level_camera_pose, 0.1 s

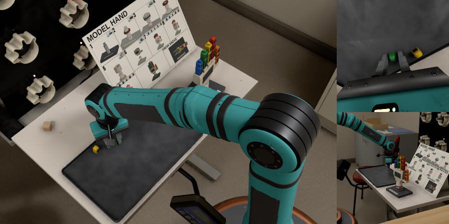R -194 1069 648, 0 100 0, -90 0 -44, 28. Camera 1089, -1 81 58, 100 1 0
R451767412500600500410500456028

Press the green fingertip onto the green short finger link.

R452767412500600500410500456009
